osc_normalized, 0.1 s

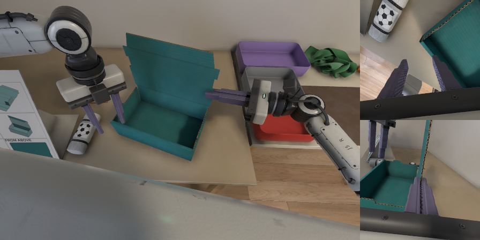R 491 -6 154, 16 97 -17, 99 -16 2, 2. L 335 265 132, -14 4 -99, 75 -65 -13, 55. Base. Head 12 58. Camera 137 14 543, 52 11 -85, 21 -98 0

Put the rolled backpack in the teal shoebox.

[0.000, 0.000, 0.000, 0.000, 0.000, 0.000, 1.00, 0.003, 0.051, 0.000, 0.001, 0.021, -0.084, 0.09, 0.000, 0.000, 0.000, 0.000, 0.000]
